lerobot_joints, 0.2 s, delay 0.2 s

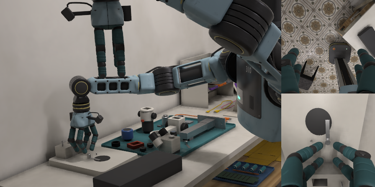R joints 65 41 -56 59 65 -94 -38, 585 -369 60, 0 0 -100, 66 75 0, 19, tips 19 -17 131, 19 18 131, -19 18 132, -19 -18 131. L joints 133 34 -102 65 -62 115 -56, 495 238 430, 0 0 -100, 0 -100 0, 112, tips 19 66 131, 19 -66 131, -19 -66 131, -19 66 131. Torso joints 621. Base. Camera 526 1186 567, -9 -97 -20, -99 11 -5
{"right_j1.pos": 65.1, "right_j2.pos": 41.4, "right_j3.pos": -55.6, "right_j4.pos": 58.5, "right_j5.pos": 65.2, "right_j6.pos": -93.9, "right_j7.pos": -38.2, "right_grip.pos": 17, "right_thumb_x.pos": 18.8, "right_thumb_y.pos": -17.4, "right_thumb_z.pos": 131.5, "right_index_x.pos": 18.6, "right_index_y.pos": 17.6, "right_index_z.pos": 131.3, "right_middle_x.pos": -18.6, "right_middle_y.pos": 17.7, "right_middle_z.pos": 131.5, "right_ring_x.pos": -18.6, "right_ring_y.pos": -17.9, "right_ring_z.pos": 131.5, "left_j1.pos": 132.6, "left_j2.pos": 33.9, "left_j3.pos": -102.4, "left_j4.pos": 65.0, "left_j5.pos": -62.3, "left_j6.pos": 115.3, "left_j7.pos": -56.5, "left_grip.pos": 100, "left_thumb_x.pos": 18.6, "left_thumb_y.pos": 66.1, "left_thumb_z.pos": 131.0, "left_index_x.pos": 18.6, "left_index_y.pos": -66.1, "left_index_z.pos": 131.0, "left_middle_x.pos": -18.6, "left_middle_y.pos": -66.1, "left_middle_z.pos": 131.0, "left_ring_x.pos": -18.6, "left_ring_y.pos": 66.1, "left_ring_z.pos": 131.0, "t1.pos": 621.4, "forward.pos": 0.0, "left.pos": 0.0, "turn_left.pos": 0.0}

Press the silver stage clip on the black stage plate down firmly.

{"right_j1.pos": 65.0, "right_j2.pos": 41.4, "right_j3.pos": -55.6, "right_j4.pos": 58.6, "right_j5.pos": 65.2, "right_j6.pos": -93.9, "right_j7.pos": -38.1, "right_grip.pos": 1, "right_thumb_x.pos": 18.8, "right_thumb_y.pos": -7.2, "right_thumb_z.pos": 131.6, "right_index_x.pos": 18.6, "right_index_y.pos": 8.0, "right_index_z.pos": 131.4, "right_middle_x.pos": -18.6, "right_middle_y.pos": 8.1, "right_middle_z.pos": 131.6, "right_ring_x.pos": -18.6, "right_ring_y.pos": -8.2, "right_ring_z.pos": 131.5, "left_j1.pos": 132.6, "left_j2.pos": 33.9, "left_j3.pos": -102.4, "left_j4.pos": 65.0, "left_j5.pos": -62.3, "left_j6.pos": 115.3, "left_j7.pos": -56.5, "left_grip.pos": 100, "left_thumb_x.pos": 18.6, "left_thumb_y.pos": 66.1, "left_thumb_z.pos": 131.0, "left_index_x.pos": 18.6, "left_index_y.pos": -66.1, "left_index_z.pos": 131.0, "left_middle_x.pos": -18.6, "left_middle_y.pos": -66.1, "left_middle_z.pos": 131.0, "left_ring_x.pos": -18.6, "left_ring_y.pos": 66.1, "left_ring_z.pos": 131.0, "t1.pos": 621.4, "forward.pos": 0.1, "left.pos": 0.0, "turn_left.pos": 0.0}
